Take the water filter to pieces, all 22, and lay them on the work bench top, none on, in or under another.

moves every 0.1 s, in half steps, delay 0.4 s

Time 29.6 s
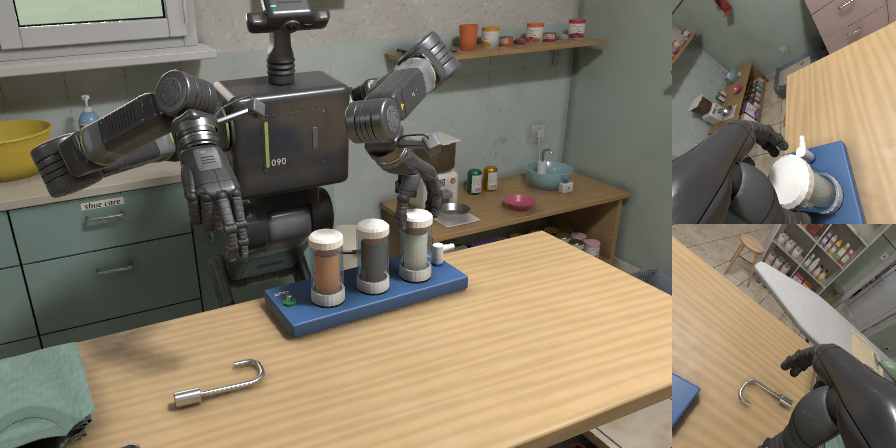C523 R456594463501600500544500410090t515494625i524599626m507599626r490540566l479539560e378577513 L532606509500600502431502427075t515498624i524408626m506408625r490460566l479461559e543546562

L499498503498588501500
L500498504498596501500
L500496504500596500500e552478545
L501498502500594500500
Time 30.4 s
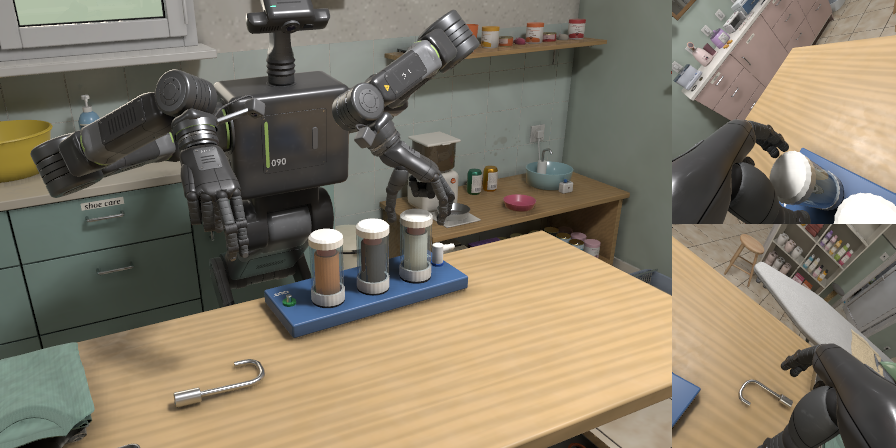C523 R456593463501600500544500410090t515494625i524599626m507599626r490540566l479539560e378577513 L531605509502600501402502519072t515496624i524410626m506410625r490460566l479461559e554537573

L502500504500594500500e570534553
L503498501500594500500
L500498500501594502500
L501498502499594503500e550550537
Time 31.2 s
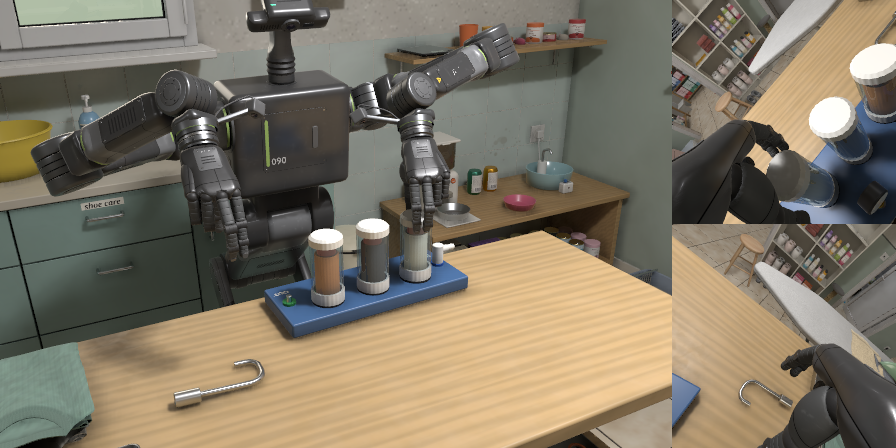C523 R456594463501600500544500410090t515494625i524599626m507599626r490540566l479539560e378577513 L530605510502600499496501600072t515496624i524410626m506410625r490460566l479461559e581546593

L499500503500596500500
L501498502498596501500
L500498500498598501500
L498498501500598500500
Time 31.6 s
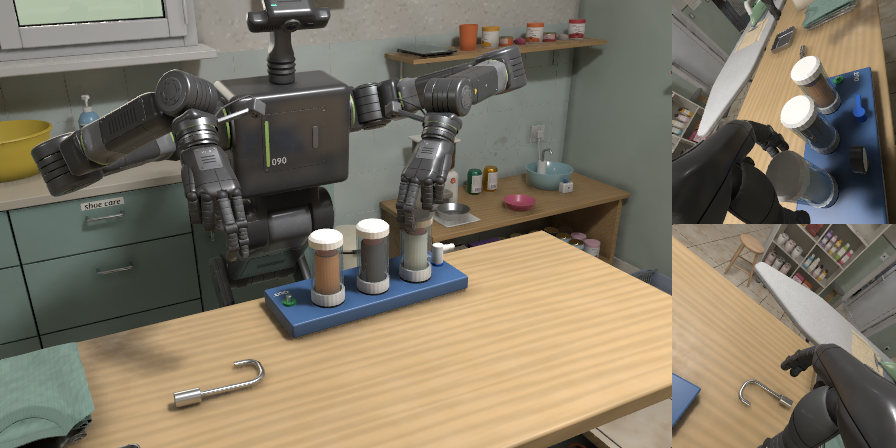C523 R456594463501600500544500410090t515494625i524599626m507599626r490540566l479539560e378577513 L531605510500600499555501584072t515496624i524410626m506410625r490460566l479461559e587556595

L499500503500596500500e446516427
L499498503500596500500
L499498503500590500500
L499498503499574498500
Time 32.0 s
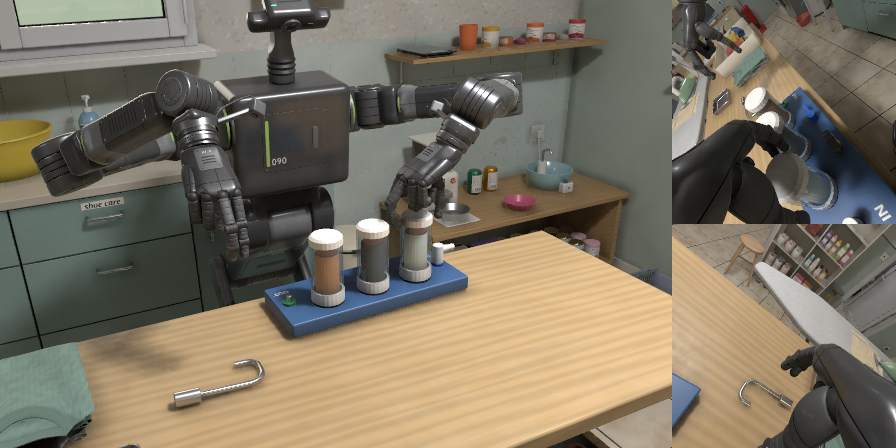C523 R456594463501600500544500410090t515494625i524599626m507599626r490540566l479539560e378577513 L532605510499600499595502532072t515496624i524410626m506410625r490460566l479461559e585568586

L499502503501558497500
L500510504501544497500e462496468
L500516504499532498500
L502510504499518498500
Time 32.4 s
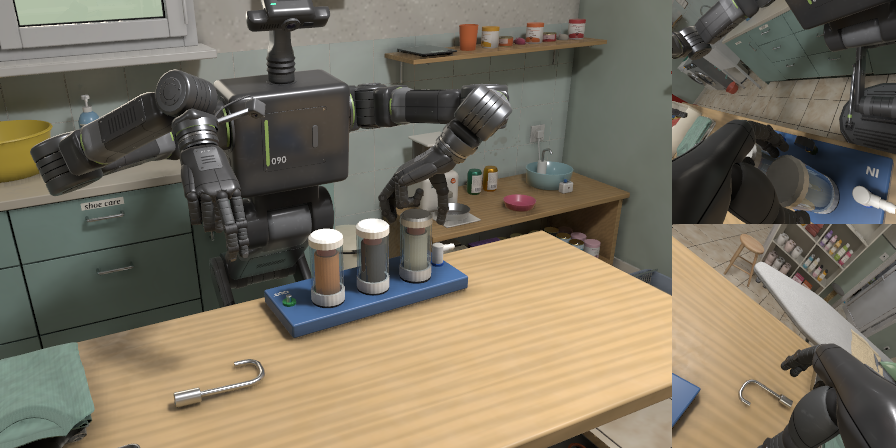C523 R456594463501600500543500410090t515494625i524599626m507599626r490540566l479539560e378577513 L532605510497600500595503469072t515496624i524410626m506410625r490460566l479461559e574571572

hold
hold
L502498504500500500500
hold
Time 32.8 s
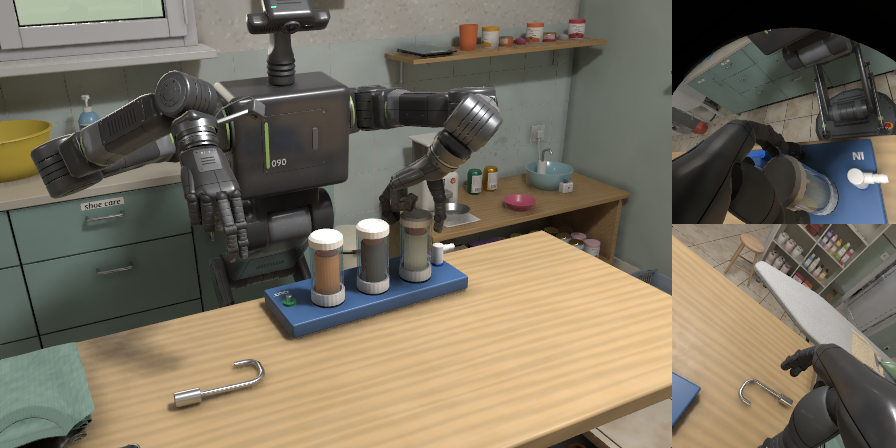C523 R456594463501600500543500410090t515494625i524599626m507599626r490540566l479539560e378577513 L532607510498600500582502443072t515496624i524410626m506410625r490460566l479461559e566571566

hold
L499500503
L498500501t500499500m500501500
Lt500495500i500504500m500505500
hold
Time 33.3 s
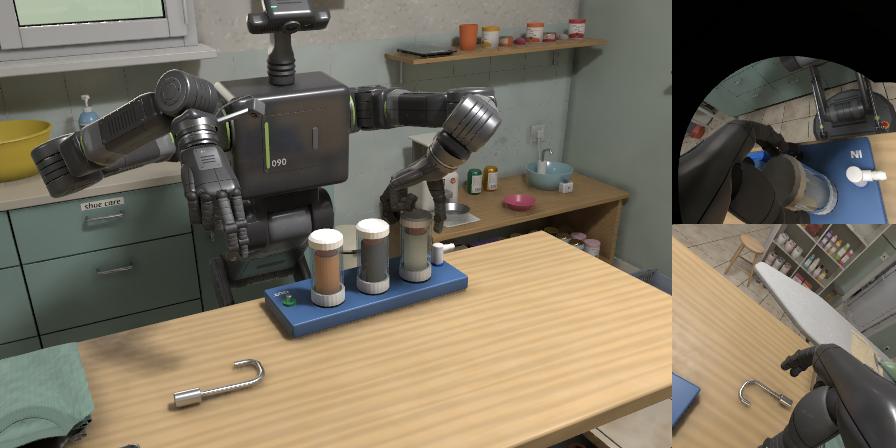C523 R456594463501600500544500410090t515494625i524599626m507599626r490540566l479539560e378577513 L533607510498600500581502442072t515496624i524410626m506410625r490460566l479461559e565571565

Lt500495500i500504500m500505500
Lt500496500i500504500m500505500
Lt500496500i500504500m500505500
Lt500496500i500504500m500505500
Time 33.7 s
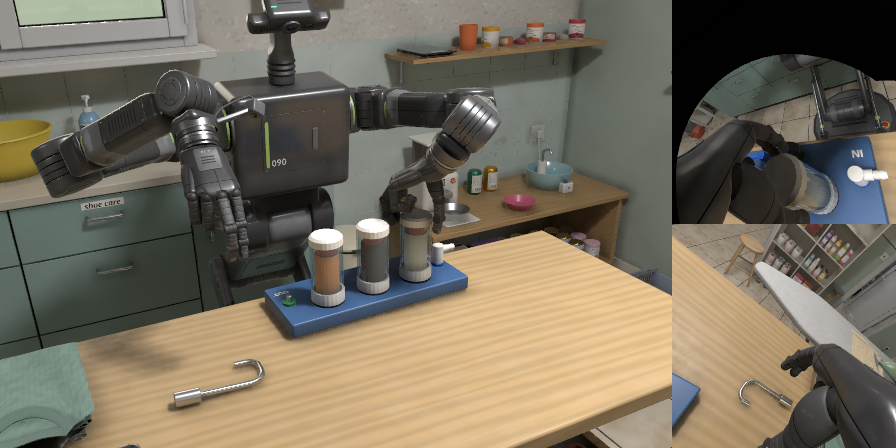C523 R456594463501600500544500410090t515494625i524599626m507599626r490540566l479539560e378577513 L532608510498600500581502442067t515494624i524412626m506412625r490460566l479461559e565571565

Lt500501500i500504500m500505500
L500498504i500505500m500505500
Li500505500m500505500
Li500505500m500499500
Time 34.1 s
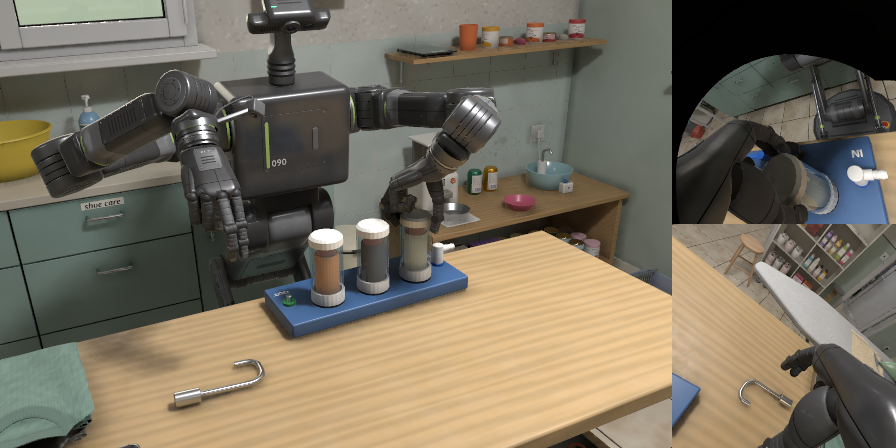C523 R456594463501600500544500410090t515494625i524599626m507599626r490540566l479539560e378577513 L532608510498600500581502442058t515490624i524417626m506418625r490460566l479461559e565571565

Li500506500
Li500506500
Lt500494500i500503500m500503500r500500499
Lt501486499i499506498m500508498r500500497l500500498
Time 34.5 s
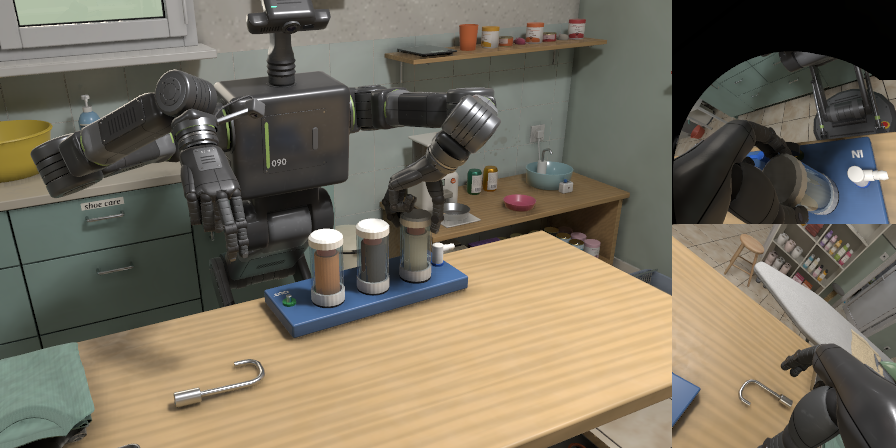C523 R456594463501600500544500410090t515494625i524599626m507599626r490540566l479539560e378577513 L532608510498600500581502442054t515492624i524423626m506422625r490460566l479461559e565571565

Lt501478498i499510498m500511498
L501498502500496500500t501478497i499511497m500510497r500500497l501500497
L499496503500482500500t501477497i499513498m500512498r500500497
L499494503500468500500r500500497l501499498
L499492503500462500500m499512497r500500497l500500498
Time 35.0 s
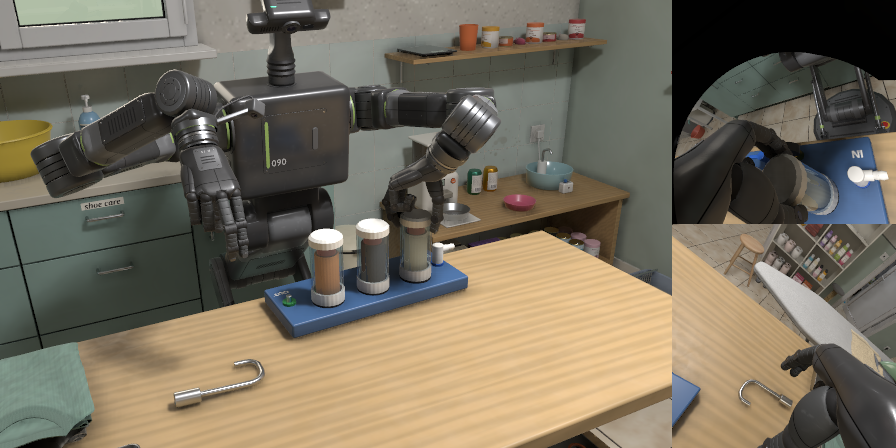C523 R456594463501600500543500410090t515494625i524599626m507599626r490540566l479539560e378577513 L532608510498600500581502442051t515490624i524424625m506423625r490460565l479461558e565571565

L501494502500462500500t502477497r500500497l500500498
L501494502498462501500e528496526
L501494502498462501500r500499497l500499498
L501494502498462501500
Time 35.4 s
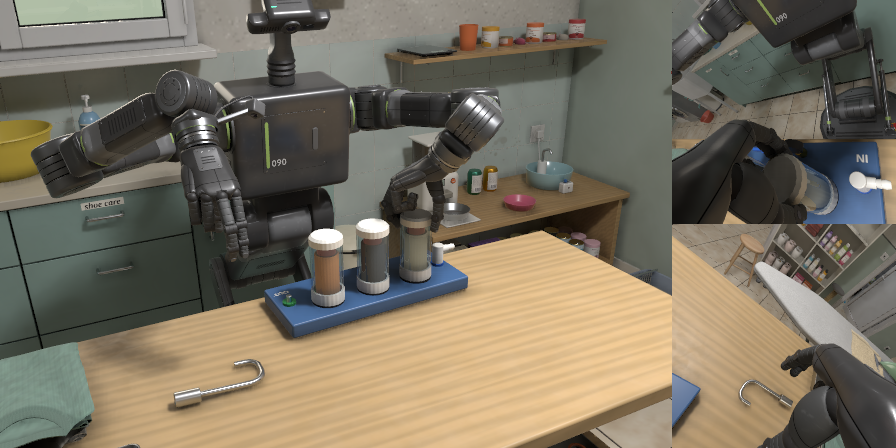C523 R456594463501600500544500410090t515494625i524599626m507599626r490540566l479539560e378577513 L532608510498600500589502455050t514489624i524425626m507423626r490460561l479460555e568571567

L501494502500462500500
L503492501500462500500r499499499l500499498
L503492501498462501500e524490528
L503492501498460501500
